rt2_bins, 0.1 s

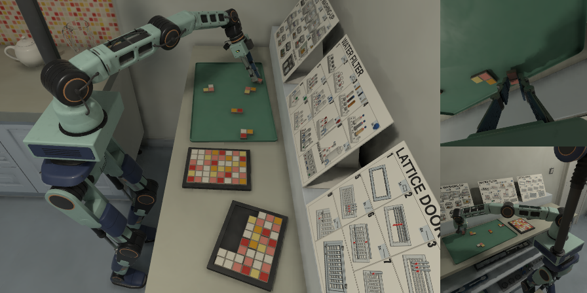R 601 517 46, 48 -14 -87, 28 96 0, 24. Base. Camera 515 -697 835, -4 69 -73, 100 7 1

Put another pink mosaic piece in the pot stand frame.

0 128 121 134 128 128 124 226 128 128 128
